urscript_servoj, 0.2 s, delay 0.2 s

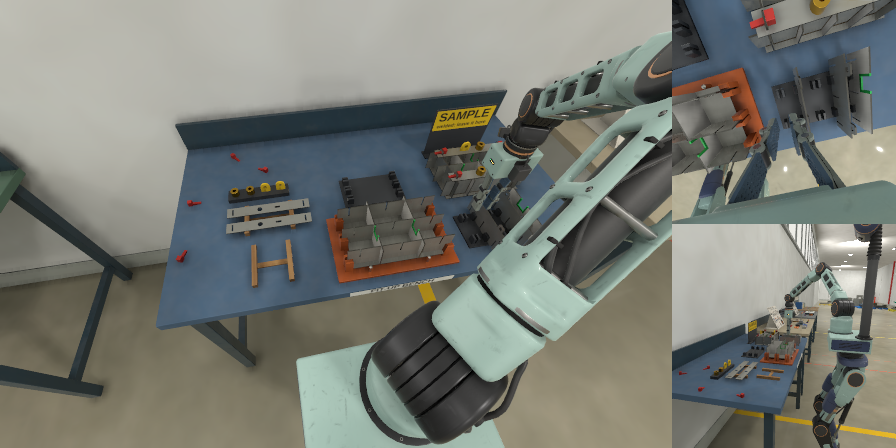R joints 66 44 31 93 -27 50 -24, 412 -374 135, 0 0 -100, -1 -100 0, 20. Torso joints 402. Base. Camera -8 121 729, 58 -12 -81, -20 -98 0
servoj([1.1553, 0.7679, 0.5380, 1.6314, -0.4776, 0.8784, -0.4197])
rq_move(218)
set_torso([0.402])
set_base([0.000, 0.000, 0.0000])

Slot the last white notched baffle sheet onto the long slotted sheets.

servoj([1.2185, 0.9477, 0.5098, 1.2711, -0.4796, 1.0368, -0.6348])
set_base([0.000, 0.000, -0.0001])
